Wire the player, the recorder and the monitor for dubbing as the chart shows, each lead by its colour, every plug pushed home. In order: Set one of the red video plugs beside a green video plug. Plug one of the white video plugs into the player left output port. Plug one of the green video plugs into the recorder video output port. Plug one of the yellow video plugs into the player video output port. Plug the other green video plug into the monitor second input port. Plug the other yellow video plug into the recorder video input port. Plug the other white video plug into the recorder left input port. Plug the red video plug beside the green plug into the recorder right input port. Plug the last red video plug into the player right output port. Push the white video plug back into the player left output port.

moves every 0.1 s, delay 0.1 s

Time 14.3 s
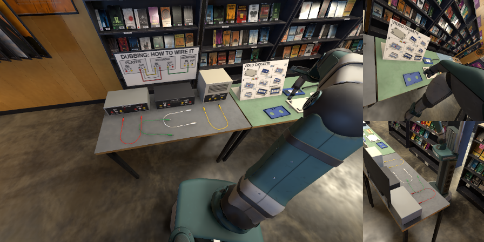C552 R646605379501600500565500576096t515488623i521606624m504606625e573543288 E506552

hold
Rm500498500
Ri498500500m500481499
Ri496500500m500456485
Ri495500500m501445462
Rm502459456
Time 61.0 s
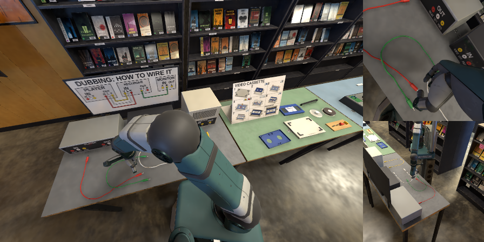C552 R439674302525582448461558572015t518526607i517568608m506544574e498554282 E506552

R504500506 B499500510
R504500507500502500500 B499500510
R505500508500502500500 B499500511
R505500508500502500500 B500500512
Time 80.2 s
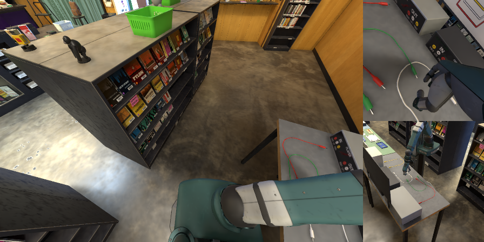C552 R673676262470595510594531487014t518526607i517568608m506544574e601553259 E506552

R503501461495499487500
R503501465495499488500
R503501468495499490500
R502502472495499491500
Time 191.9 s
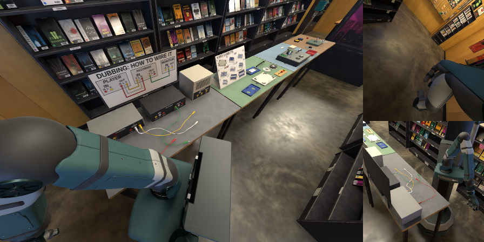C551 R373664236492599511415500447014t517526606i517568608m506543574e450542269 E425552

B495500478
B493500472
B492500466
B490500460
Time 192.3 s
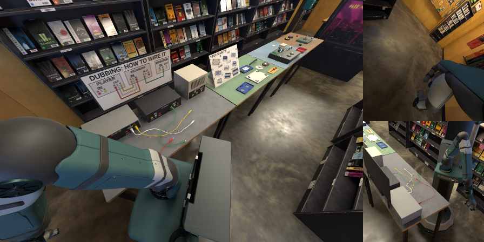C551 R372664236492599511415500447014t517526606i517568608m506543574e450542269 E425552

R500500501 B488500454
B487501448
B486501443
B485501439
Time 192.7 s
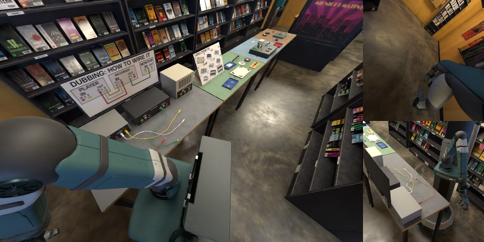C551 R372664236492599511415500447014t517526606i517568608m506543574e450542269 E425552

B483501435
R500499500 B482501430
B481501425
B480501422
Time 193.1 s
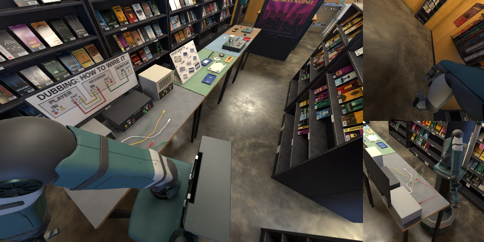C551 R372664236492599511415500447014t517526606i517568608m506543574e450542269 E425552

R500500501 B479502418
B479502416
R500500501 B479502414
B478502414
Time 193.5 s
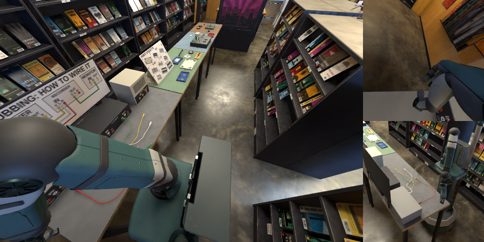C551 R372664236492599511415500447014t517526606i517568608m506543574e450542269 E425552

B477502411
B477502410
B477502409
B477502410
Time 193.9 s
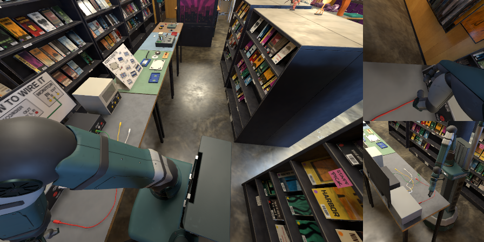C551 R372664236492599511415500447014t517526606i517568608m506543574e451542270 E425552

B477502409
B478502411
B478502412
B478502414
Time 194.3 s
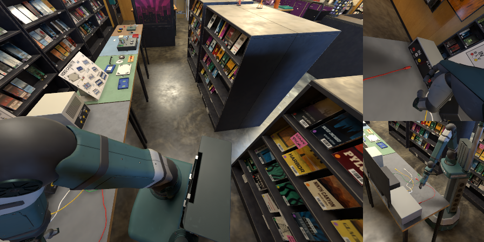C551 R372664236492599511415500447014t517526606i517568608m506543574e450542269 E425552

B479502416
B479502419
B480502422
B481502425
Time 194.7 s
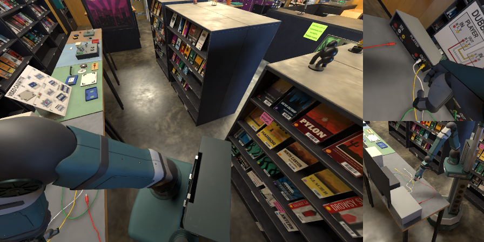C551 R372664236492599511415500447014t517526606i517568608m506543574e450542269 E425552

B483502429
B483502434
B484502439
B486502444
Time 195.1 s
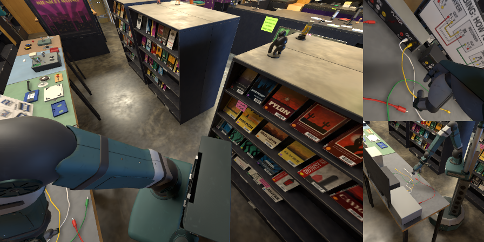C551 R372664236492599511415500447014t517526606i517568608m506543574e450542269 E425552

R500500500 B487501449
B489501453
B490501459
B492501465
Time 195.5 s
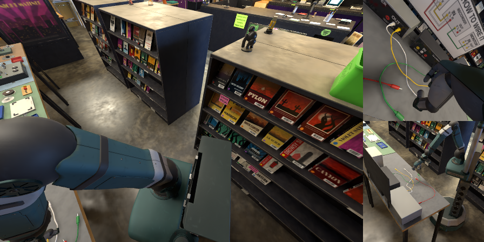C551 R372664236492599511415500447014t517526606i517568608m506543574e450542269 E425552

R500500500 B493501471
B494501477
R500500499 B496501483
B498501490
